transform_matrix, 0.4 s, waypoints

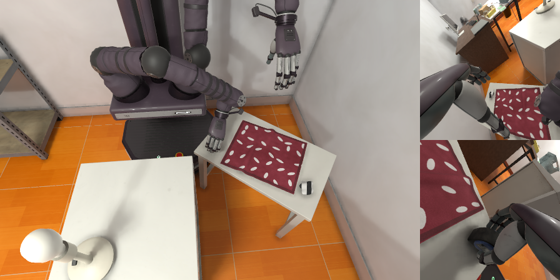R 299 256 484, -4 -25 -97, 99 -15 0, 57, tips 15 5 140, 21 78 141, 4 77 140, -13 79 136, -27 79 121. L 297 451 889, 0 0 -100, -100 0 0, 114, tips 15 24 137, 21 -109 141, 4 -109 140, -13 -110 136, -28 -111 118. Camera 909 170 1381, -57 6 -82, 9 100 1
right matrix: 0.144 0.989 -0.040 0.299 0.955 -0.149 -0.255 0.256 -0.258 -0.001 -0.966 0.484; gripper: 0.057; thumb: 0.015 0.005 0.140; index: 0.021 0.078 0.141; middle: 0.004 0.077 0.140; ring: -0.013 0.079 0.136; little: -0.027 0.079 0.121
left matrix: 0.000 -1.000 -0.002 0.297 -1.000 0.000 -0.002 0.451 0.002 0.002 -1.000 0.889; gripper: 0.114; thumb: 0.015 0.024 0.137; index: 0.021 -0.109 0.141; middle: 0.004 -0.109 0.140; ring: -0.013 -0.110 0.136; little: -0.028 -0.111 0.118

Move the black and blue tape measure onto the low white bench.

right gripper: 0.052; thumb: 0.015 0.012 0.139; index: 0.021 0.075 0.140; middle: 0.004 0.076 0.140; ring: -0.013 0.075 0.136; little: -0.027 0.078 0.120
left matrix: -0.035 -0.999 -0.002 0.304 -0.999 0.035 -0.002 0.460 0.002 0.002 -1.000 0.868; gripper: 0.099; thumb: 0.015 0.014 0.139; index: 0.021 -0.097 0.141; middle: 0.004 -0.097 0.140; ring: -0.013 -0.098 0.136; little: -0.027 -0.102 0.121
